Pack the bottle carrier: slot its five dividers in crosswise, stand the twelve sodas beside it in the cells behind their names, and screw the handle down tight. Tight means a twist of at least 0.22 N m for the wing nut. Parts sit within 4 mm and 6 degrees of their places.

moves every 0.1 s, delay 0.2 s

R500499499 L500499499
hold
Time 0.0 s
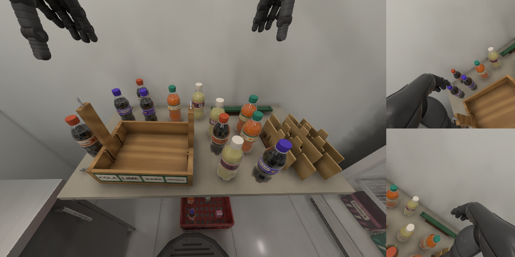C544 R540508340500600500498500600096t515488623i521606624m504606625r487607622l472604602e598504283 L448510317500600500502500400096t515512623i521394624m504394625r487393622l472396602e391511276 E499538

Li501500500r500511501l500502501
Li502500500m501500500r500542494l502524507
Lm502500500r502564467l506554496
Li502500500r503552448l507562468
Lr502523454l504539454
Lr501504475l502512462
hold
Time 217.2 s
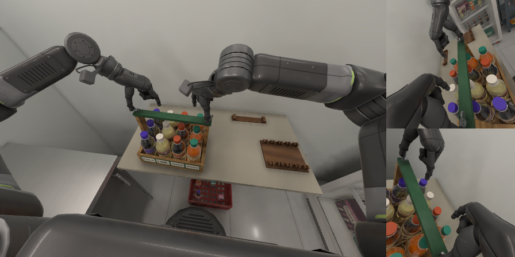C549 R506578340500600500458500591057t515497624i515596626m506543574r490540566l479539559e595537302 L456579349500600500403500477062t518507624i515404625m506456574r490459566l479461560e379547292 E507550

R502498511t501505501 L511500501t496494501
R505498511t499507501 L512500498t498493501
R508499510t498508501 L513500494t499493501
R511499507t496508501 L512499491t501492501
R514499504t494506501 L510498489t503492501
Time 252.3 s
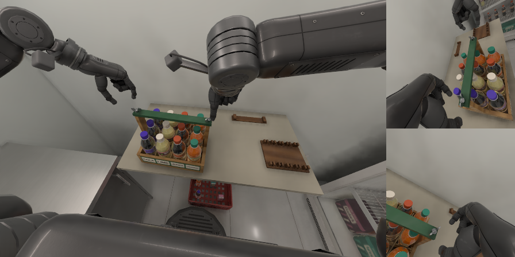C550 R519565326499600500528500596031t515515624i515578626m506544574r490540566l478540559e592508292 L440565341500600501412500453030t515484624i515422626m506457574r490460566l478461559e371542276 E507550

R529483470499486499500 L465485482
R522487478499489499500 L473490487t500499500
R513492489 L485495494499501500500
L495498498
hold
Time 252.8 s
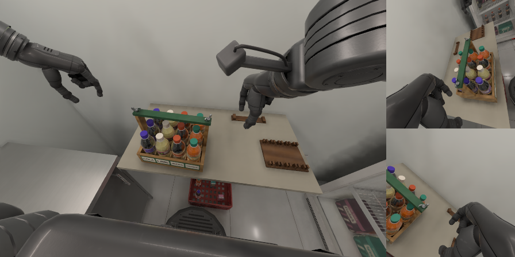C549 R534555311500600500503500600030t515515624i515578626m506544574r490540566l478540559e612511277 L421555332500600500412501453030t515485624i515422626m506457574r490460566l478461559e366545265 E507550

L501499501
R502500500
hold
hold
hold
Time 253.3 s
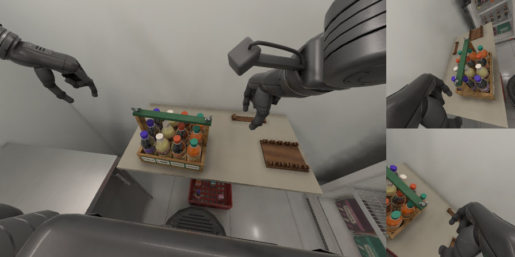C549 R535554310501600500501500600030t515515624i515578626m506544574r490540566l478540559e614511275 L419555331500600500411500454029t515484624i515422626m506457574r490460566l478461559e366545264 E507550

hold
hold
hold
hold
hold
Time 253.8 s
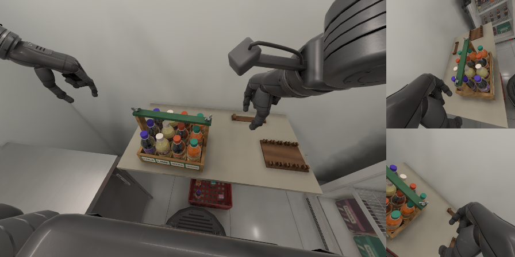C549 R535554310501600500501500600030t515515624i515578626m506544574r490540566l478540559e614511275 L419555331500600500411500454029t515484624i515422626m506457574r490460566l478461559e366545265 E507550

hold
hold
hold
